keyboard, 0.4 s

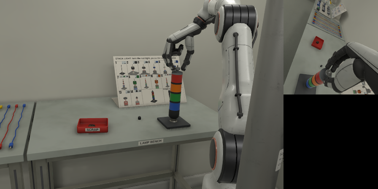R 169 184 1108, 0 100 0, -100 0 6, 26, tips 21 43 177, 34 90 178, 9 90 178, -14 57 94, -30 55 85. Camera 461, 1 28 96, 100 -4 0

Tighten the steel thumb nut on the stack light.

> f1 e7 x22 thumb 1 5 -2 index -1 -3 -1 middle 0 -2 -1 ring -1 1 -1 little 0 0 -1
